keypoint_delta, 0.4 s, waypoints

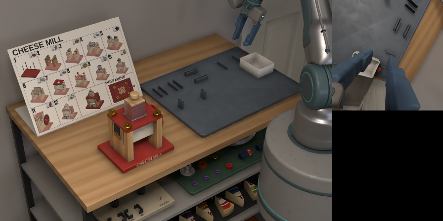R 278 1010 1859, -28 96 1, -70 -21 68, 38. Base. Camera 1165, 0 59 81, 100 -1 0

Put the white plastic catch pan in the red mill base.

R509525560552499492562521504 B500500500
